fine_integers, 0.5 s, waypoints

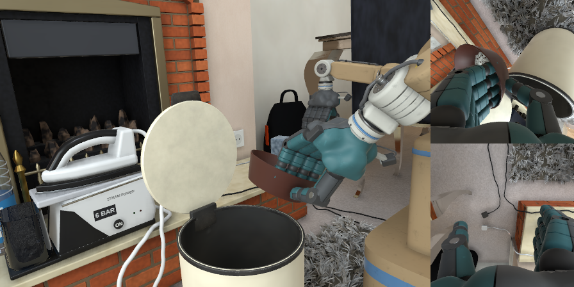R 661 -243 153, 0 0 -100, 0 100 0, 156, tips 0 -96 181, 43 93 184, 14 93 184, -14 93 184, -43 93 184. L 275 428 195, 70 9 -71, -63 54 -55, 11, tips 0 19 178, 43 -18 183, 14 -18 183, -14 -18 183, -43 -18 183. Camera -122 925 443, 79 -57 -23, -60 -80 -7
66101,-24250,15274,-9,-31383,-27,15640,0,-9583,18063,4273,9287,18367,1425,9287,18367,-1424,9287,18367,-4273,9287,18367,27458,42819,19474,-11790,20870,-3736,1144,0,1930,17825,4273,-1796,18272,1424,-1790,18269,-1424,-1790,18269,-4273,-1801,18274

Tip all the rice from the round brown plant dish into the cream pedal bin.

66115,-24200,15245,-7,-31383,-27,15640,0,-9581,18064,4273,9284,18368,1425,9284,18368,-1424,9284,18368,-4273,9284,18368,24843,56664,23597,-10407,20373,1512,0,0,-269,16828,4273,-613,17784,1424,-803,17882,-1424,-803,17882,-4273,-679,17838
